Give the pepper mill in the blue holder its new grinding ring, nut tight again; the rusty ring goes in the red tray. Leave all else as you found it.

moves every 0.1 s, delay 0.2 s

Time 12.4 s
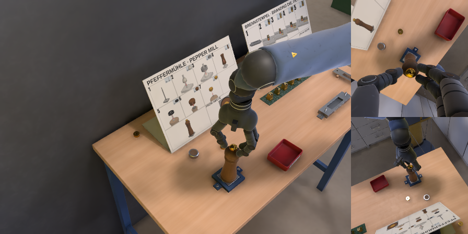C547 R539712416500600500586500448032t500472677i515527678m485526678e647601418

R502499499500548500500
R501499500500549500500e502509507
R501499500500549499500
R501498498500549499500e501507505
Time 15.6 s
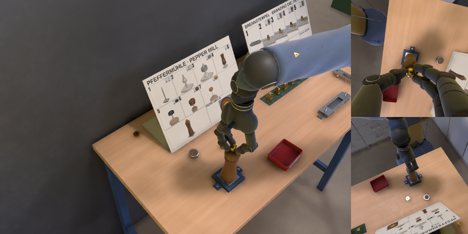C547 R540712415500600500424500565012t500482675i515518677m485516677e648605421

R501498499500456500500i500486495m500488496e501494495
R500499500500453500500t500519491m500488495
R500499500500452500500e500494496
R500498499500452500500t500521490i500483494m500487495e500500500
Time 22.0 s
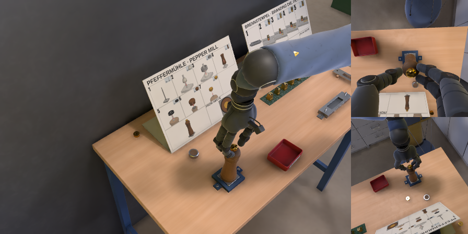C547 R541712416500600500409500459032t500472676i515526678m485526678e649608423

R500499497500549500500e500507504
R500499498500549500500
R499498498500549500500e500507504
R499499498500546499500
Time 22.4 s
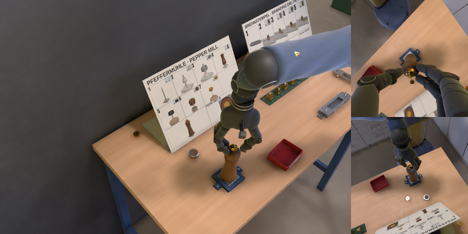C547 R541712415500600500404500529032t500472676i515526678m485526678e649610424

R499499497500529499500
R500499498500511500500
R500498498
hold
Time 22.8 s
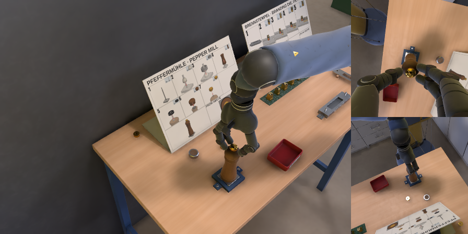C547 R540712415500600500426501567032t500472676i515526678m485526678e648612425

hold
hold
R500499499500499500500t500507501i500491500m500492501e501496497
R500499499500498500500t500511501i500489500m500489501e501492495
Rt500502500i500498500m500499500
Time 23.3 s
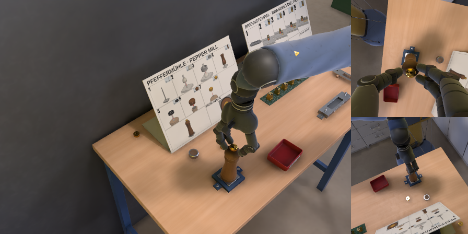C547 R540712415500600500426500567031t500472676i515526678m485526678e648611425

Rt500509497i500492498m500493498
Rt500517493i500486495m500487495
Rt500524490i500480493m500481493
Rt500523489i500480492m500483493
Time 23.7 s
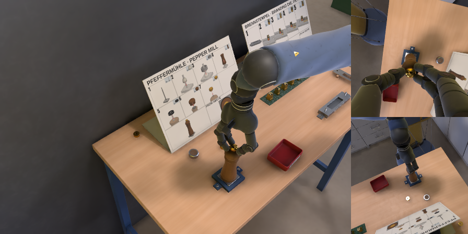C547 R540712415500600499425501566016t500480676i515519678m485518678e648609424

R500498498500497500500t500517492i500484494m500488495e501498498
R500499499500482500500e500492494
R500499499500466500500t500517493m500489496
R500498499500458500500t500516494i500485495m500490497e500494496
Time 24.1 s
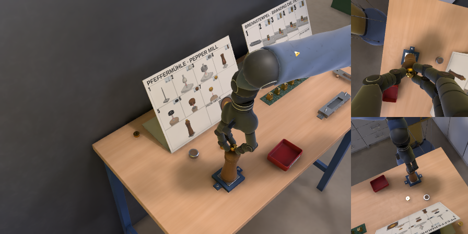C547 R540712415500600500422500563012t500482676i515517678m485516677e649607422

R501499500500454499500t500515494i500486495m500491497
R501499500500452499500e499494496
R500499500500451500500t500517492i500484494m500489496
R499499500500451500500t500519491i500483493m500488495e499494496
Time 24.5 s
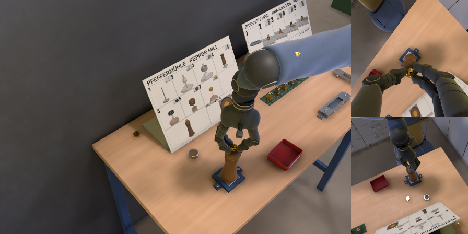C547 R541711415500600500400500505012t500482676i515518678m485516677e649605420

R499498500501451500500
R499499500501451500500e497493495
R499499500501451500500
R499498500501452500500
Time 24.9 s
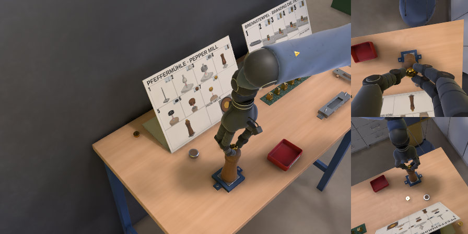C547 R540711416499600500421499438012t500482676i515517678m485515677e649602418

R499498499501454500500
R499498499501454500500
R498498499501453500500
R498499499501452500500
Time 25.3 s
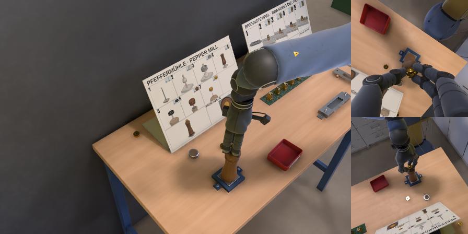C547 R540712416500600500479500402012t500482676i515517678m485516677e648600417

R498499499501451500500e497494495
R499498498501450500500
R499499498500449500500t500519491m500487494e498492494
R499499498500449501500
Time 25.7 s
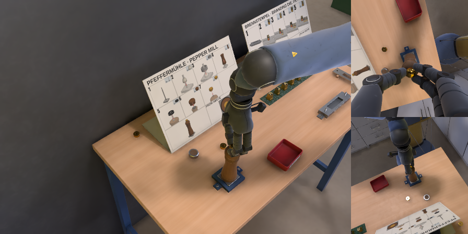C547 R539711416500600500547500412012t500482676i515517678m485516677e647598415

R499498498501449501500e500493494
R499498497501449501500
R499499497500449501500t500521491i500482493m500486495e499492493
R499499497500450501500
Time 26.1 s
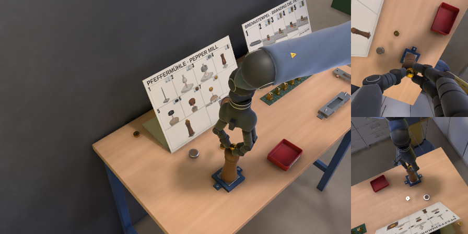C547 R539711416500600500595500468012t500482676i515517678m485516677e646594412

R500498497500450501500t500521490
R500499497500449501500e501494493
R500499498500449501500t500520490
R500499497500449501500
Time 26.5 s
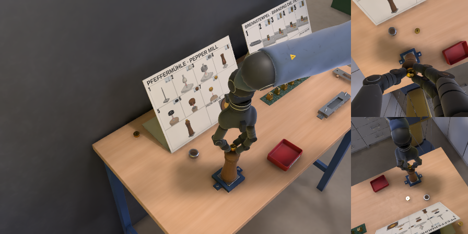C547 R539711415500600500592500540012t500482676i515517677m485516677e645590409

R501499498499449501500e500493494
R501499498500449500500t500519492i500483494m500487495
R501499497500454501500
R501498498500472501500
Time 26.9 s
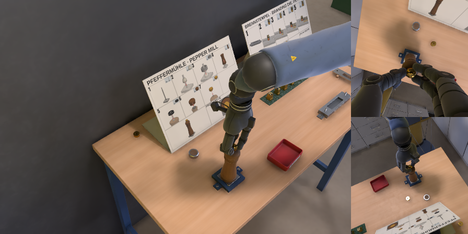C547 R539711415500600500540500591011t500482676i515517677m485516677e644586405

R500499499499490500500
Rt500516493i500486495m500489496
R499499498500500500500t500512494i500489496m500493497
R500499498t500514494i500488496m500491497
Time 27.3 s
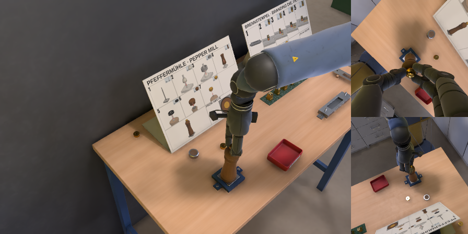C547 R540711415500600500507500600011t500482676i515517678m485516677e644585404

Rt500516493i500487495m500490496
Rt500515494i500488496m500491497
Rt500509496i500492497m500494498
R499499498500499500500t500503499i500498499m500498499
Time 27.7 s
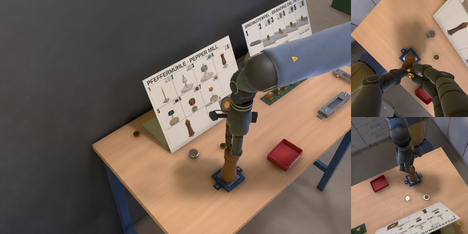C547 R540711415500600500507500600012t500482676i515517678m485516677e645585404

Rt500499500i500501500m500501500e501507506
R500499498499499500500t500498500i500502500m500502500
R500499499499504500500t500497500i500503500m500503500e503511510
R499498499500522500500t500496500i500505500m500505500e505526525
R499499499500539499500t500493500i500509500m500508500
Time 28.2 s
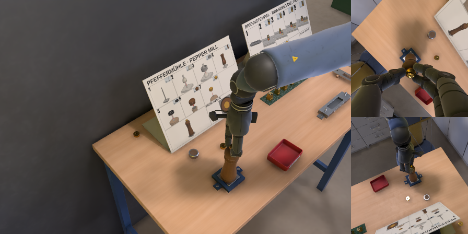C547 R540711414500600499508501600017t500479676i515519678m485519677e645587406

R499500501500547499500i500506500m500508500
R498498500501549499500m500505500
R498498498501549500500m500502500
R499499499500549500500e502511508
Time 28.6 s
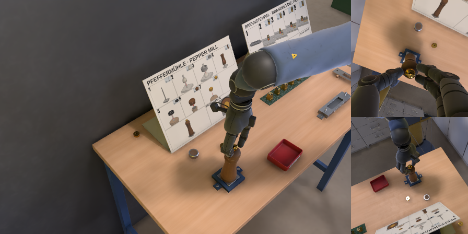C547 R539711415500600500565500576032t500472676i515526678m485527678e646595414

R500499500500549500500m500499500
R500499500500549500500
R500499500500549500500e501509507
R500499500500549499500
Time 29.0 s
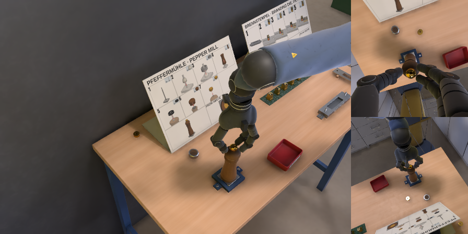C547 R539711415499600500599501514032t500472676i515526678m485527678e647600417

R500498500500547499500e499501501
R500499500500546500500
R501498499501546500500e502504503
R502499499500547499500
